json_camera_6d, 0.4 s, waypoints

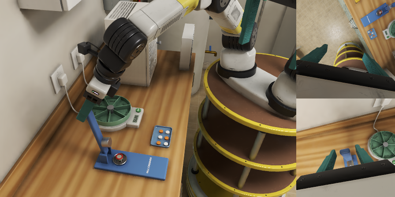R -176 29 721, -48 60 63, 20 -63 75, 60. L 245 -101 511, 1 77 64, -55 -53 64, 110. Camera 716, -1 -77 -64
{"right": {"position": [-0.176, 0.029, 0.721], "rotation": [-0.853, -0.487, -0.186, 0.196, -0.630, 0.751], "gripper": 0.060}, "left": {"position": [0.245, -0.101, 0.511], "rotation": [-0.833, 0.360, -0.421, -0.553, -0.530, 0.643], "gripper": 0.110}}

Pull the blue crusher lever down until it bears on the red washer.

{"right": {"position": [-0.176, 0.029, 0.721], "rotation": [-0.853, -0.488, -0.187, 0.196, -0.630, 0.751], "gripper": 0.029}, "left": {"position": [0.245, -0.101, 0.511], "rotation": [-0.833, 0.359, -0.421, -0.553, -0.529, 0.643], "gripper": 0.110}}
